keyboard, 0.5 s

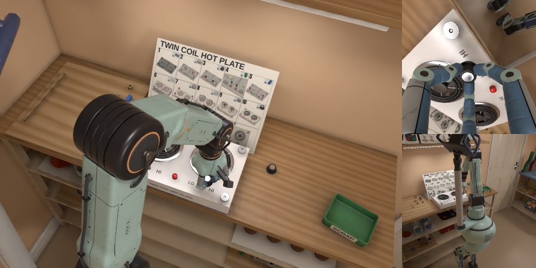R 61 914 514, 0 100 1, -100 0 -4, 21, tips 0 -19 145, 14 8 144, -17 10 146. Base. Camera 1030, 4 80 60, 100 -5 0

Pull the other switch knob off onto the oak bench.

> d130 f12 s16 k1 x15 thumb 0 6 -4 index -7 -3 -6 middle 6 -4 -8
